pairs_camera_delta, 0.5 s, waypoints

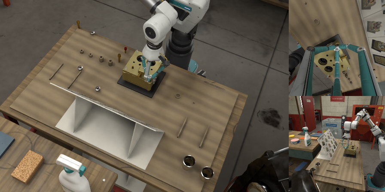R 24 -83 1416, -7 56 83, -99 7 -13, 12, tips 0 -12 198, 12 6 198, -10 7 198. Base. Camera 1250, 7 -56 -83

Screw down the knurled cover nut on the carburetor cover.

position x=+1 y=-3 z=-6 rotation rx=+0.9 ry=-10.0 rz=-15.1 grip=+13 thumb thumb_x=+0 thumb_y=-6 thumb_z=+1 index index_x=+5 index_y=+4 index_z=+1 middle middle_x=-7 middle_y=+4 middle_z=+1 | base forward=+0 left=+0 turn_left=+0.0
